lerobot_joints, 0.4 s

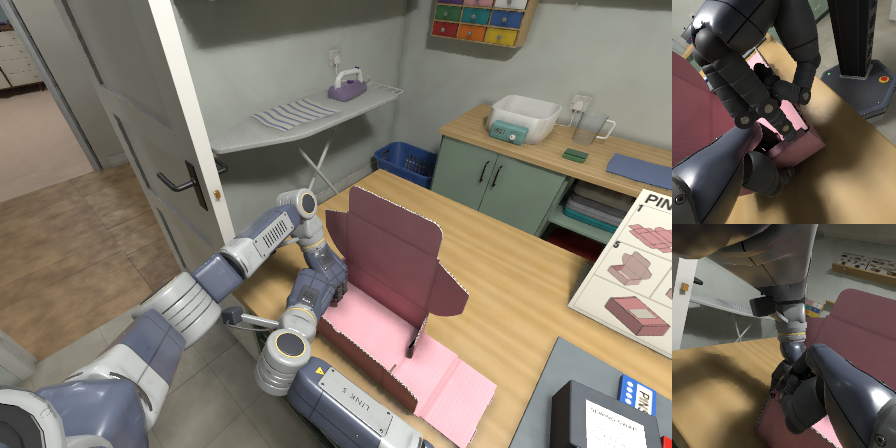R joints -35 34 -36 73 -44 -71 88, 507 189 942, 52 23 -82, 85 -16 50, 0, tips 21 44 81, 17 50 125, 6 44 74, -10 40 66, -23 39 60. L joints 19 62 -56 40 74 -95 -105, 557 167 867, 8 13 -99, 48 86 16, 4, tips 16 -37 123, 22 -55 124, 4 -56 123, -12 -59 120, -27 -55 109. Torso joints 617. Base. Head 14 40. Camera 110 20 1488, 74 19 -64, 24 -97 0
{"right_j1.pos": -35.4, "right_j2.pos": 33.6, "right_j3.pos": -36.2, "right_j4.pos": 72.5, "right_j5.pos": -44.2, "right_j6.pos": -71.0, "right_j7.pos": 88.1, "right_grip.pos": 0, "right_thumb_x.pos": 20.8, "right_thumb_y.pos": 44.1, "right_thumb_z.pos": 80.7, "right_index_x.pos": 16.9, "right_index_y.pos": 49.7, "right_index_z.pos": 125.1, "right_middle_x.pos": 5.9, "right_middle_y.pos": 43.6, "right_middle_z.pos": 74.2, "right_ring_x.pos": -10.3, "right_ring_y.pos": 39.7, "right_ring_z.pos": 66.4, "right_little_x.pos": -22.6, "right_little_y.pos": 38.7, "right_little_z.pos": 60.0, "left_j1.pos": 19.4, "left_j2.pos": 62.1, "left_j3.pos": -56.1, "left_j4.pos": 40.0, "left_j5.pos": 74.4, "left_j6.pos": -95.1, "left_j7.pos": -105.5, "left_grip.pos": 4, "left_thumb_x.pos": 15.9, "left_thumb_y.pos": -37.0, "left_thumb_z.pos": 123.0, "left_index_x.pos": 21.8, "left_index_y.pos": -55.4, "left_index_z.pos": 123.9, "left_middle_x.pos": 4.2, "left_middle_y.pos": -56.2, "left_middle_z.pos": 123.4, "left_ring_x.pos": -12.3, "left_ring_y.pos": -58.9, "left_ring_z.pos": 120.0, "left_little_x.pos": -27.0, "left_little_y.pos": -54.7, "left_little_z.pos": 108.7, "t1.pos": 616.9, "forward.pos": 0.0, "left.pos": 0.0, "turn_left.pos": 0.0, "pan.pos": 14.0, "tilt.pos": 40.2}

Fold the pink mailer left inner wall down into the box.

{"right_j1.pos": -35.5, "right_j2.pos": 33.8, "right_j3.pos": -36.0, "right_j4.pos": 72.8, "right_j5.pos": -43.8, "right_j6.pos": -71.3, "right_j7.pos": 87.7, "right_grip.pos": 0, "right_thumb_x.pos": 20.7, "right_thumb_y.pos": 44.1, "right_thumb_z.pos": 80.7, "right_index_x.pos": 17.8, "right_index_y.pos": 46.2, "right_index_z.pos": 124.3, "right_middle_x.pos": 5.9, "right_middle_y.pos": 43.8, "right_middle_z.pos": 74.2, "right_ring_x.pos": -10.3, "right_ring_y.pos": 39.7, "right_ring_z.pos": 66.3, "right_little_x.pos": -22.5, "right_little_y.pos": 38.8, "right_little_z.pos": 60.5, "left_j1.pos": 19.5, "left_j2.pos": 62.2, "left_j3.pos": -56.1, "left_j4.pos": 40.4, "left_j5.pos": 74.3, "left_j6.pos": -95.2, "left_j7.pos": -105.3, "left_grip.pos": 0, "left_thumb_x.pos": 19.4, "left_thumb_y.pos": -67.7, "left_thumb_z.pos": 107.7, "left_index_x.pos": 19.7, "left_index_y.pos": -41.1, "left_index_z.pos": 117.6, "left_middle_x.pos": 4.5, "left_middle_y.pos": -50.6, "left_middle_z.pos": 121.0, "left_ring_x.pos": -12.3, "left_ring_y.pos": -59.0, "left_ring_z.pos": 120.0, "left_little_x.pos": -27.1, "left_little_y.pos": -54.6, "left_little_z.pos": 108.6, "t1.pos": 615.5, "forward.pos": 0.0, "left.pos": -0.1, "turn_left.pos": 0.0, "pan.pos": 14.0, "tilt.pos": 40.2}
